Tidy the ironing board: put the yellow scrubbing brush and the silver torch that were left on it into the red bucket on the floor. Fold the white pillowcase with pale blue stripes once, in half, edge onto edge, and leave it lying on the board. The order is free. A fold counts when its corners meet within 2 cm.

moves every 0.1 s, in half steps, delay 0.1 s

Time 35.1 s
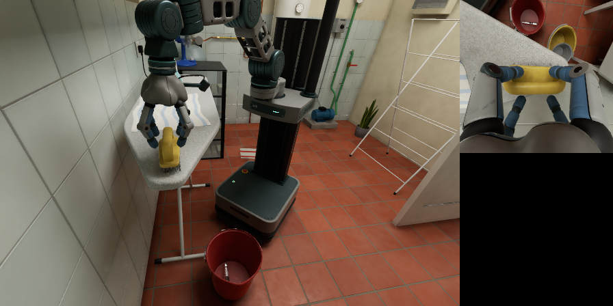C533 R461569371496600495448493415072t500454657i546500658m500545658r455500657e508495431

R500502500
Ri495500500m500494500r505500500
Rt500505500i495500500m500494500r505500500
Ri495500500m500494500r505500500
R500498500t500505500i495500500m500494500r505500500
Rt500505500i495500500m500494500r505500500
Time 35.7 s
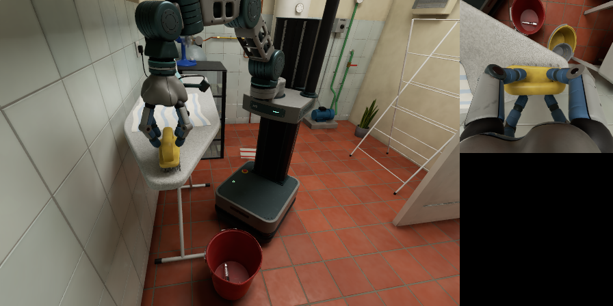C533 R461569371496600495448493415054t500462657i538500658m500536658r462500657e508495431

Ri495500500m500494500r505500500
Rt500505500i495500500m500494500r505500500
Rt500504500i495500500m500499500r505500500
Rt500504500i495500500r505500500
Rt500499500i498500500r505500500
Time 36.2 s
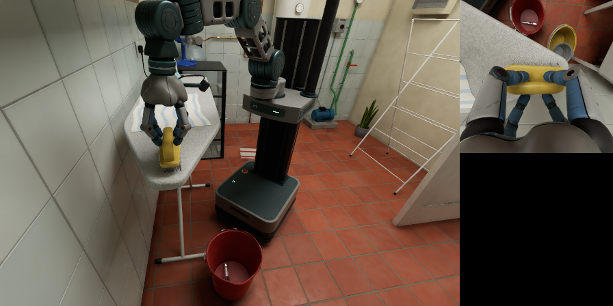C533 R461569371496600495448493415042t500468657i532500658m500530658r469500657e508495431

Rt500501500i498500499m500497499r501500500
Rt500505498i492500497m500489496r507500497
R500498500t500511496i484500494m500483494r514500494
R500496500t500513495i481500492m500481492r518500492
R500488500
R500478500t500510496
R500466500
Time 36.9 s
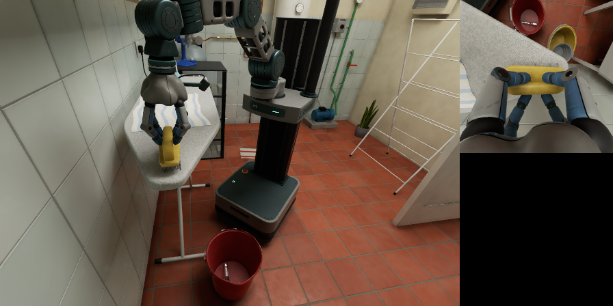C533 R461567371496600495448493415037t500472657i529500657m500528657r472500657e508495431

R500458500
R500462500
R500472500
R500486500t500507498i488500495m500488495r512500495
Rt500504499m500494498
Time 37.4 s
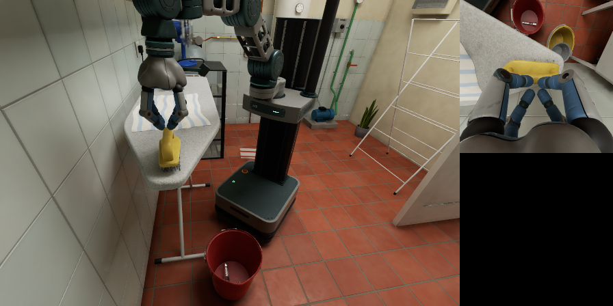C533 R461559371496600494448493415015t500480653i515500651m500514651r485500651e508494432

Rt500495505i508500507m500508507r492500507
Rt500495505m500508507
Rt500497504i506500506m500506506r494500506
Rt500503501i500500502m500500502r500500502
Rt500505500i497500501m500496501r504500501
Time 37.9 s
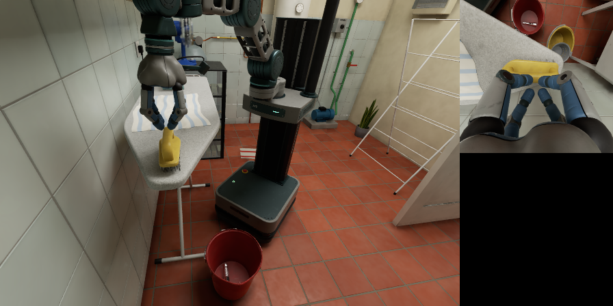C533 R461559371496600495448493415021t500478658i519500657m500518657r481500657e507494432

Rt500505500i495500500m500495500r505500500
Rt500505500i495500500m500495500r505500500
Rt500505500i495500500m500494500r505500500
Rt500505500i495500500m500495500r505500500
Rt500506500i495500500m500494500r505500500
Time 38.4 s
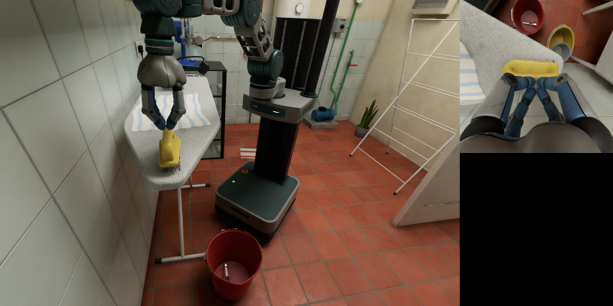C533 R461559371496600495448493415008t500485658i514500657m500512658r486500658e507494432

Rt500501500i499500500m500499500r501500500
Rt500486499i514500499m500515499r486500499
R500502500t500472501i525500499m500523499r476500499
Rt500473499i529500499m500530498r471500499
R500502500t500481499m500522499
